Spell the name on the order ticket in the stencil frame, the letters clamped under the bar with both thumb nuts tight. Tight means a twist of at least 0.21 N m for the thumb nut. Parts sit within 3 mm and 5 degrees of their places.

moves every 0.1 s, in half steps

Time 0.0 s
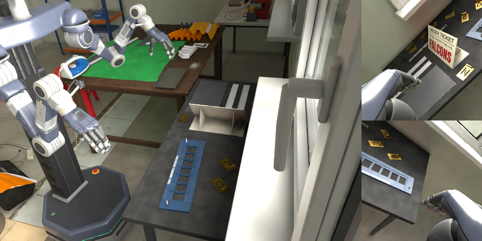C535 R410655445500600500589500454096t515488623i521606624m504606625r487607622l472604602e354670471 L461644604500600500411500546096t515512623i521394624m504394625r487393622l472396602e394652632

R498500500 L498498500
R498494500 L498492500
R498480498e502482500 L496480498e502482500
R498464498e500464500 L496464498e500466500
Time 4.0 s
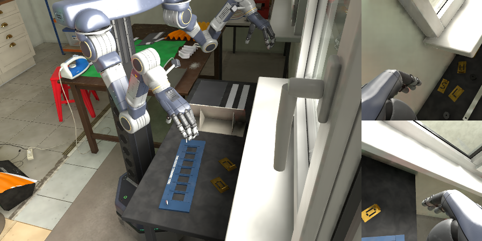C535 R487639439500600500573500432096t515488623i521606624m504606625r487607622l472604602e440655479 L579628579500600500427500568096t515512623i521394624m504394625r487393622l472396602e522637623

hold
hold
hold
hold
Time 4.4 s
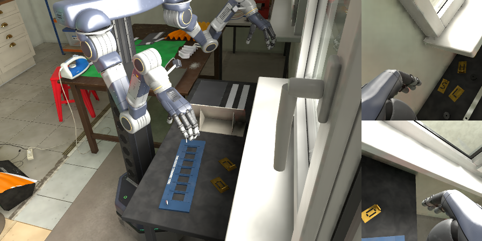C535 R487639439500600500573500432096t515488623i521606624m504606625r487607622l472604602e441655479 L580629578500600500427500568096t515512623i521394624m504394625r487393622l472396602e523637623

hold
hold
Ri501500500r500492501l500499501
Ri502500500m501500500r500462496l502480507
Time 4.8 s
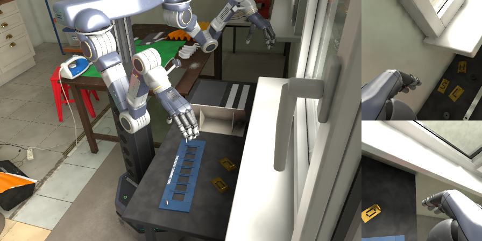C535 R487639439500600500573500432096t515488623i522605624m504606625r487601622l472603603e440655479 L580629578500600500427500568096t515512623i521394624m504394625r487393622l472396602e523637623

Rm502500500r502437471l505448498
Ri502500500r502447450l507438471
Rr502474452l505459452
Rr501496473l502487464
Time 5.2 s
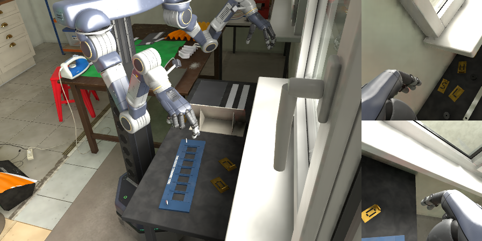C535 R487639439500600500573500432096t515488623i524605624m506606625r489540572l479538569e440655479 L580629578500600500427500568096t515512623i521394624m504394625r487393622l472396602e523637623

Rl500500483
hold
R502510500t500508501i500489501m500492500r500500499l501501497
R510526498500504500500t500512501i500485501m500488500r500500499
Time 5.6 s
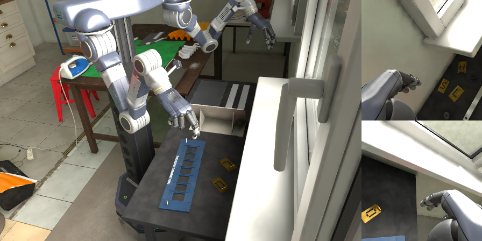C535 R488641439500600500573500432092t515492624i524598626m506602625r490540567l479539561e440655479 L580629578500600500427500568096t515512623i521394624m504394625r487393622l472396602e523637623

R524552496500508500500t500512501i500487500m500488500
R540580494500512500500t500512500i500489500m500488500l500500499
R554600494500514498500t500513500i500488500m500488500
R562606492500516498500t500513500i500488500m500488500
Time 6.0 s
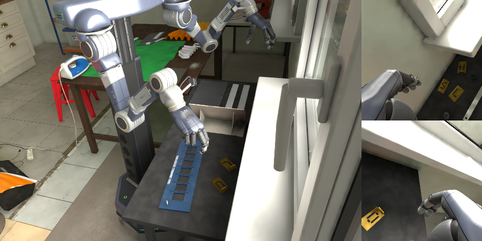C535 R498660437500600501566501425060t515508624i524582625m506586625r490540566l479539560e434659487 L580629578500600500427500568096t515512623i521394624m504394625r487393622l472396602e523637623

R572596492498518498500t500512500i500488500m501488500
R584580489498518498500t500511500i500488500m501488500
R580580489498518498500t500510500i500489500m500488500
R558596490498518498500t500509500i500494500m500490500
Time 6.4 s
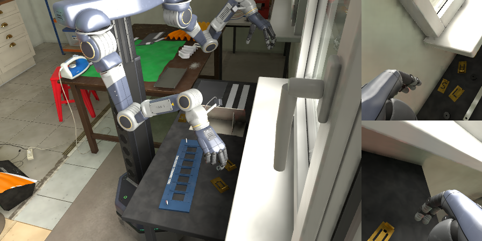C535 R514677435499600500557501418035t515520624i524569626m507572625r490540566l479539560e436659488 L580629578500600500427500568096t515512623i521394624m504394625r487393622l472396602e523637623

R540602492500516498500t500504500i500497500m500495500
R530594494500514498500t500503500m500497500
R520576496498510498500t500500499i500499500
R510556498498506498500t501509498i499495499m500495498r500500499l500500499
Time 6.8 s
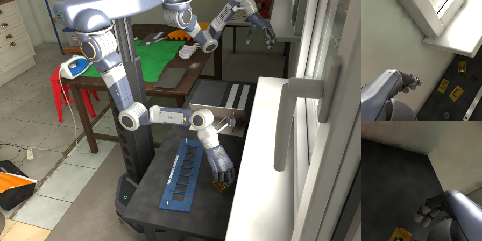C535 R521699434500600500548501412025t515525624i524566625m506566625r490540566l479539559e437659489 L580629578500600500427500568096t515512623i521394624m504394625r487393622l472396602e523637623

R504532498t500503500i500499500m500499500r500501500l501500500
R500512498t500507499i499496499m500496499r500500499l500500499
Rt499498501i500502500m500502501r500500501l500500501
Ri500502500
hold
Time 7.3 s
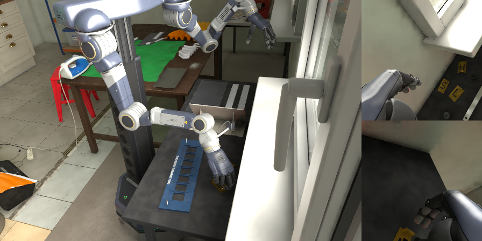C535 R522702433500600500547500412021t515529624i523565625m506565625r490540566l478539560e437659489 L580629578500600500427500568096t515512623i521394624m504394625r487393622l472396602e523637623

hold
hold
R496498500
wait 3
R502510502
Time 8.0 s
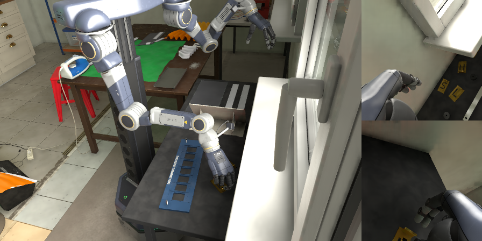C535 R522701433500600500547500412022t515528624i523565625m506566625r490540566l478539560e437659489 L580629578500600500427500568096t515512623i521394624m504394625r487393622l472396602e523637623

R504520504
R502522504
R500518504
R498514502
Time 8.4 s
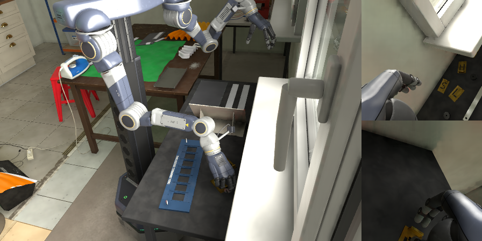C535 R523706434500600500547500412022t515528624i523565625m506566625r490540566l478539560e437659489 L580629578500600500427500568096t515512623i521394624m504394625r487393622l472396602e523637623

R498510500
hold
R498500500
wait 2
Rt500505500i500496500m500495500
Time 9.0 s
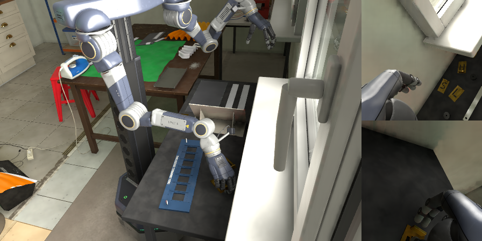C535 R523708434500600500547500412022t515528624i523565625m506566625r490540566l478539560e437659489 L580629578500600500427500568096t515512623i521394624m504394625r487393622l472396602e523637623

hold
Rt500505500i500496500m500495500
Rt500504500i500496500m500495500
Rt500504500i500496500m500495500
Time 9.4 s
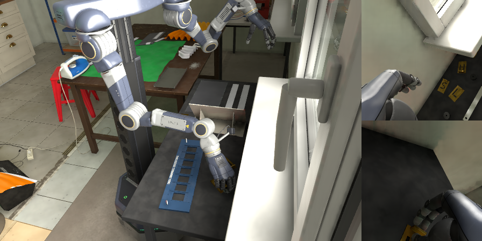C535 R523708434500600500547500412010t515534624i524560625m506559626r490540566l478539560e437659489 L580629578500600500427500568096t515512623i521394624m504394625r487393622l472396602e523637623

Rt500504500i500496500m500495500
Rt500504500i500495500m500494500
Rt500504500i500495500m500494500
Rt500504500i500495500m500499499
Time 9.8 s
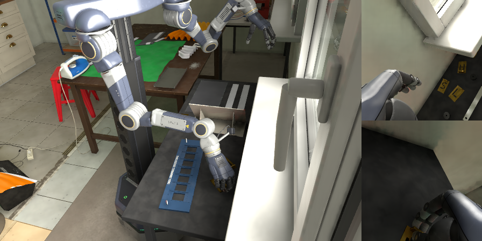C535 R523708434500600500547500412001t515538625i524555626m507554626r490540566l478539560e437659489 L580629578500600500427500568096t515512623i521394624m504394625r487393622l472396602e523637623

Rt500501500i500498500m500498499
Rt501507498i499498499m499495498r500500499l500500499
Rt501512495i499496497m499493497r500500497l501500497
Rt502516494i498494497m499492496
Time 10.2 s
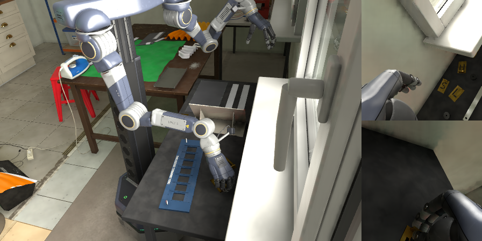C535 R523708434500600500547500412000t515539624i524554625m506553626r490540564l479539558e437659489 L580629578500600500427500568096t515512623i521394624m504394625r487393622l472396602e523637623

Rr500500497l501501497
R498490500i499493498r500500497l501500497
R496474500t501514495r500500497
R484458506500492498500r500500497l500500498
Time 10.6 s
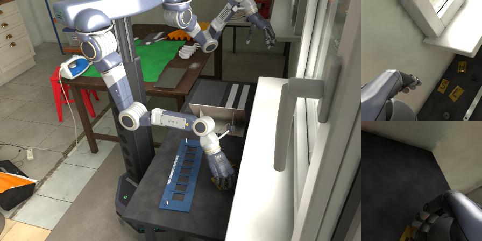C535 R522704435500600500548500412000t515539624i524554625m506553625r490540561l479539555e437659489 L580629578500600500427500568096t515512623i521394624m504394625r487393622l472396602e523637623

R462448514498476498500
R440460524496462500500r500501497l500500498
R422482535494452500500 L496498500
R414496541494446498500r500501498l500501498
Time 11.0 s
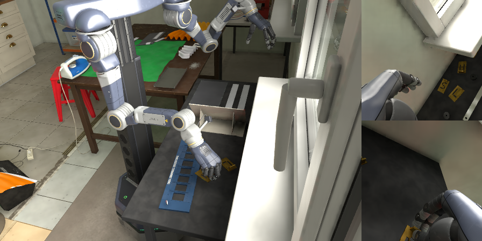C535 R508697441502600496572496431000t515539624i524553625m506553625r490541558l479540553e424663496 L580629578500600500427500568096t515512623i521394624m504394625r487393622l472396602e523637623

R412500543494444496500
R420502537494448496500r499501499
R432508528496454498500
R452516518498466498500r500501499l500501499
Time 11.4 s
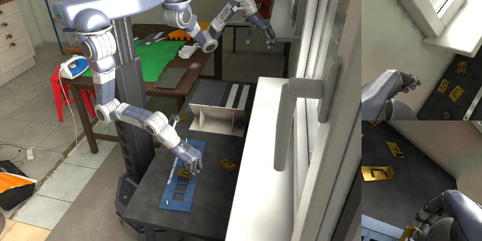C535 R493699448506600494592492462000t515539624i524553625m506553625r490542557l478541552e408663508 L580629578500600500427500568096t515512623i521394624m504394625r487393622l472396602e523637623

R474524508498480498500
R490520502
R496510502r499501499
hold
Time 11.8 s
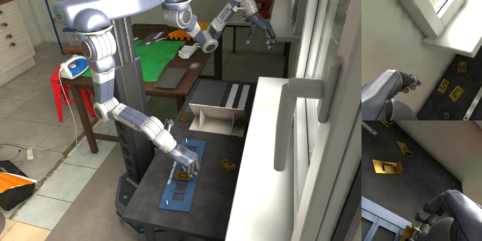C535 R491702449507600493594491467000t515539624i524553625m506553625r490542556l478542551e406662511 L580629578500600500427500568096t515512623i521394624m504394625r487393622l472396602e523637623

hold
hold
R500500498500490502500
R500500498498482504500
R500500498498480502500
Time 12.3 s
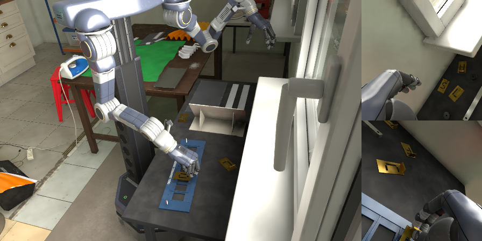C535 R491702449506600493596492474000t515539624i524553625m506553625r489543556l478542551e407662510 L580629578500600500427500568096t515512623i521394624m504394625r487393622l472396602e523637623

R500502498500482502500
R500504498500490502500
R498506500
R496508502
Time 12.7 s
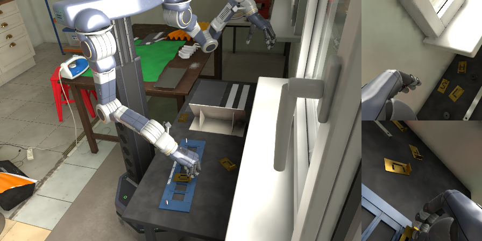C535 R491703449505600493598493482000t515539624i524553625m506553625r489543556l478542551e409663508 L580629578500600500427500568096t515512623i521394624m504394625r487393622l472396602e523637623

R496508502
R498506502
R498504502500498502500
R496502504502498502500
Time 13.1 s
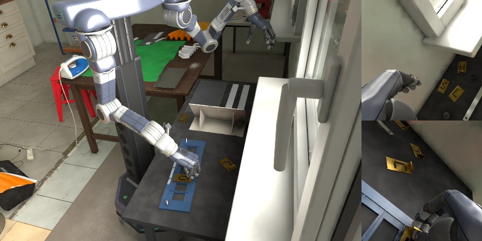C535 R491705449505600493598494483000t515539624i524553625m506553625r489543556l478542551e409663508 L580629578500600500427500568096t515512623i521394624m504394625r487393622l472396602e523637623

R496500504504500502500
R496502500506502502500
R498506498508502504500
R498506498508502506500
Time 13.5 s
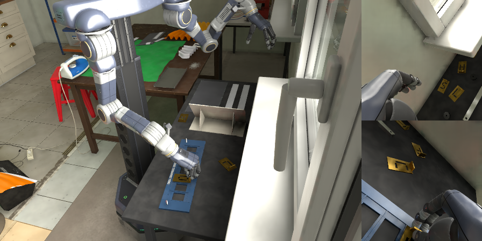C535 R491706449503600498598497482000t515539624i524553625m506553626r489543556l478542551e410663507 L580629578500600500427500568096t515512623i521394624m504394625r487393622l472396602e523637623

R498506498504502506500
R498504498502500504500
hold
hold
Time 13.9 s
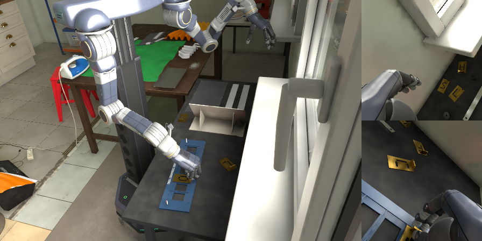C535 R491706449500600500598500482000t515539624i524553625m506553625r489543556l478542551e412663506 L580629578500600500427500568096t515512623i521394624m504394625r487393622l472396602e523637623

hold
Rt500508498i499496499m500497499
Rt499500500i500500501m500500501
Rt500499500i500502500m500502500
Rt500497499i500503499m500503499
Rt500496499i500504499m500504499
Rt500492500i500508500m500509500r500499502l500499501
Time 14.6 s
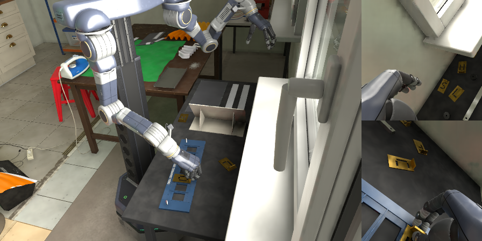C535 R491707449500600500598500482005t515536624i524557625m506556625r489543556l478542551e412663506 L580629578500600500427500568096t515512623i521394624m504394625r487393622l472396602e523637623

Rt500492500i500509500m500510500r501497503l500500503
Rm500507500r500498506l500499503
Rr500499504l501498506
hold
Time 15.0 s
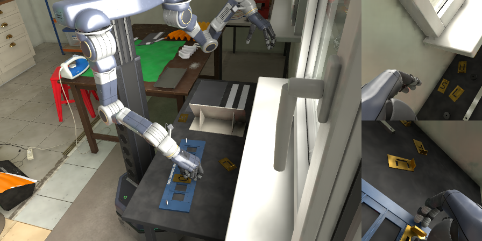C535 R491707449500600500598500482022t515528624i524565625m506566625r490540561l478540555e412663506 L580629578500600500427500568096t515512623i521394624m504394625r487393622l472396602e523637623

Rr500500502l500500503
R498498500r500500502l500500502
Rr500500502
R498498500r500500502
R500486500r500500502l501500501
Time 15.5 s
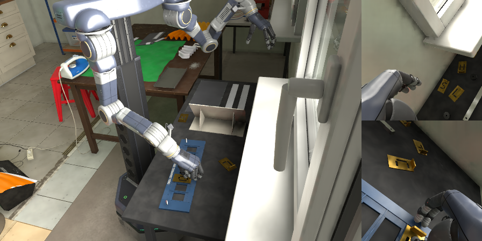C535 R491706449500600500598500482022t515528624i524565625m506566625r490540564l478539559e412663506 L580629578500600500427500568096t515512623i521394624m504394625r487393622l472396602e523637623

R500468500500502500500r500500502
R520458504500514502500
R554458508502534506500
R588468509502546508500
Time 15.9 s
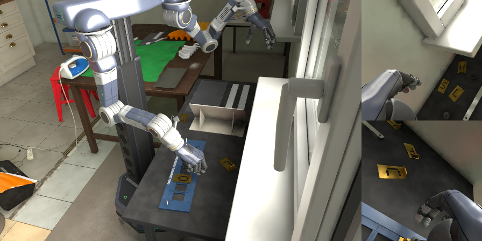C535 R497698450498600501595503469022t515528624i524565625m506566625r490540566l479539560e415663503 L580629578500600500427500568096t515512623i521394624m504394625r487393622l472396602e523637623

R608484511502552508500
R614496519502554504500
R610506529502556500500
R592508537498556496500
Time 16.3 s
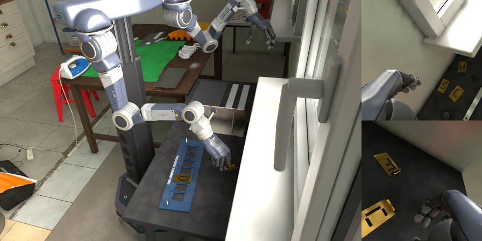C535 R522698454494600505575507434023t515528624i524566625m506566625r490540566l479539560e432661493 L580629578500600500427500568096t515512623i521394624m504394625r487393622l472396602e523637623

R568508540494552492500
R544512532494542492500
R526518520494528494500
R512516508496516496500
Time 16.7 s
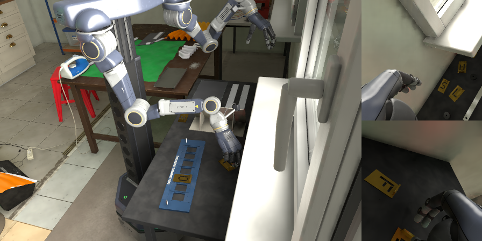C535 R534701461499600501551501414023t515528624i524566625m506566625r490540566l479539560e442658493 L580629578500600500427500568096t515512623i521394624m504394625r487393622l472396602e523637623

R502508502
hold
hold
R494510502
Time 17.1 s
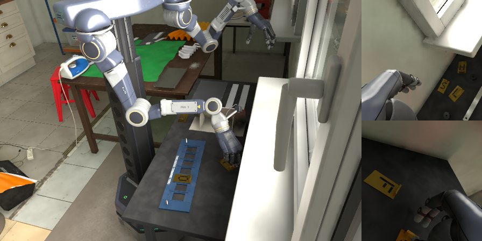C535 R534702461500600500549500413023t515528624i524566625m506566625r490540566l479539560e442658493 L580629578500600500427500568096t515512623i521394624m504394625r487393622l472396602e523637623

R492520504
R494522504
R496518502
R498514502
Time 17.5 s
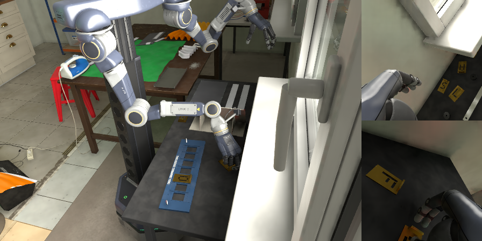C535 R533706462500600500549500413023t515528624i524566625m506566625r490540566l479539560e441658494 L580629578500600500427500568096t515512623i521394624m504394625r487393622l472396602e523637623

R498512500
R496506500
hold
hold
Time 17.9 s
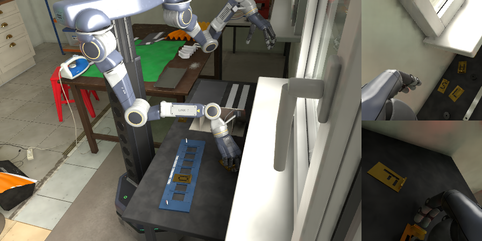C535 R533708462500600500549500413023t515528624i524566625m506566625r490540566l479539560e441658494 L580629578500600500427500568096t515512623i521394624m504394625r487393622l472396602e523637623

hold
Rt500504500i500496500m500495500
hold
Ri500496501m500495500
Rt500503501i499496501m500495500
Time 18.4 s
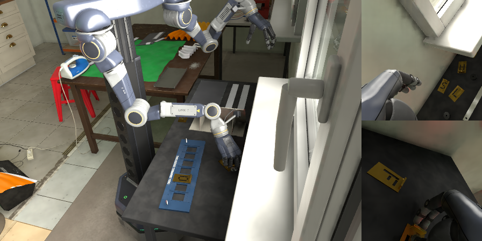C535 R533708462500600500549500413014t515532624i524562626m506560625r490540566l479539560e441658494 L580629578500600500427500568096t515512623i521394624m504394625r487393622l472396602e523637623

Ri499495500m500495500
Rt500504500i500493499m500495500
Rt500506500i500493500m500494500
Rt500506500m500494500
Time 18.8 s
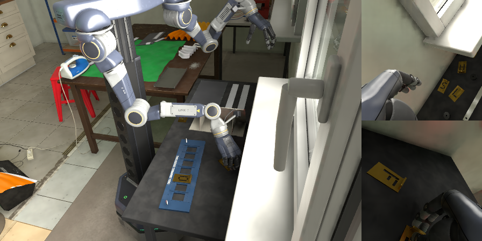C535 R533708462500600500549500413003t515536625i524554626m506554626r490540566l479539560e441658494 L580629578500600500427500568096t515512623i521394624m504394625r487393622l472396602e523637623

Rt500505500i500495500
Rt500503499i500496499m500498499
Rt501509497i499494498m499496497r500500499l500500498
Rt502514495i498493497m499493496r500500497
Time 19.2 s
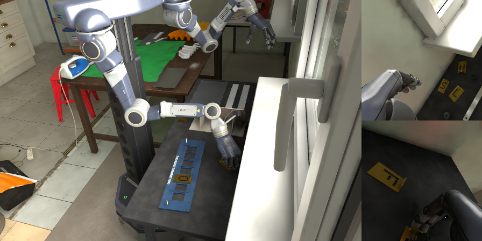C535 R533708462500600500549500413000t515537625i524552626m506553626r490540565l479539559e441658494 L580629578500600500427500568096t515512623i521394624m504394625r487393622l472396602e523637623

R498488500t502516494i498493497m499493496l501500497
R496470500t502517494i498492497m500492496r500500497
R480456500498492500500t502516494r500500497l501501498
R454450500496476500500l500500498
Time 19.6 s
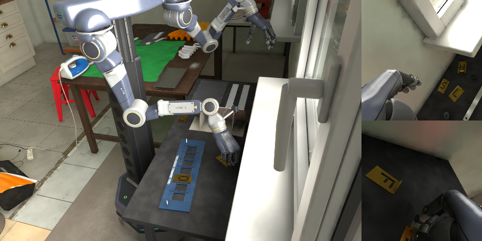C535 R531701462500600499553499415000t515538625i525552626m507552625r490540562l479540556e439659494 L580629578500600500427500568096t515512623i521394624m504394625r487393622l472396602e523637623

R426460498496462498500i497492497r500500497l500500498
R404482495496452498500
R392498493494448498500r500501497l500501498
R390500493494446498500
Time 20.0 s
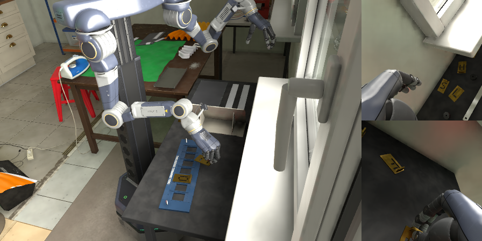C535 R509698461503600496580495440000t515538625i524552626m508552625r490540558l479540553e417663500 L580629578500600500427500568096t515512623i521394624m504394625r487393622l472396602e523637623

R400500495494450496500
R416506497496456496500r500501498l500501498
R438516496496466498500
R466526496498480500500
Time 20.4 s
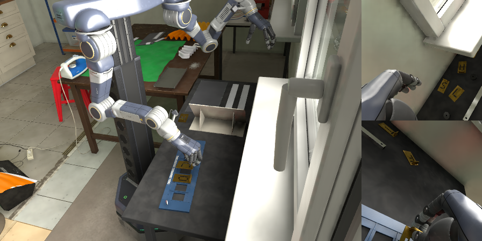C535 R494700460507600494594491466000t515538625i524552626m508552625r490541556l478541551e401661511 L580629578500600500427500568096t515512623i521394624m504394625r487393622l472396602e523637623

R486524498498492500500r500502499
R494512500500498500500
hold
hold
hold
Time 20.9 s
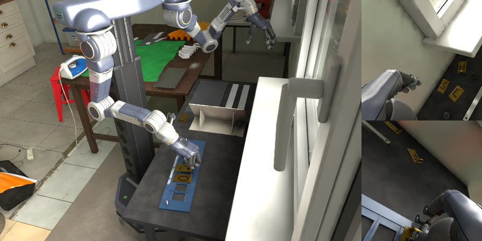C535 R493702460507600494594492468000t515538625i524552626m508552625r490543556l478542551e400661512 L580629578500600500427500568096t515512623i521394624m504394625r487393622l472396602e523637623

R504500496500490502500
R508500494500482504500
R504502496500488502500
R498506498
